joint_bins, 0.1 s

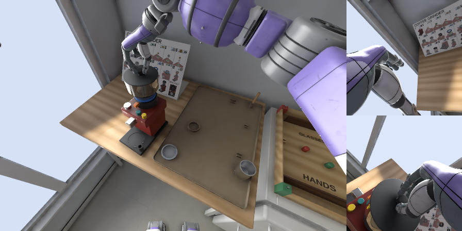R joints 95 10 -77 72 96 -66 -20, 480 122 322, 1 0 -100, 18 98 0, 14, tips 15 33 124, 24 61 125, 5 62 125, -10 43 55. L joints 82 103 -49 113 93 -70 14, 351 449 429, 12 0 -99, -99 0 -12, 96, tips 15 12 123, 21 -106 124, 4 -106 125, -13 -107 122. Torso joints 542. Base. Head 1 51. Camera 76 2 580, 63 1 -78, 2 -100 0

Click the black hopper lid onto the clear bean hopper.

126 127 127 127 127 129 127 1 127 126 129 128 128 128 128 128 128 128 128 128 128 128 128 128 128 128 128 255 128 128 128 128 128 128 128 128 128 128 128 128 128 128 128 128 128 128
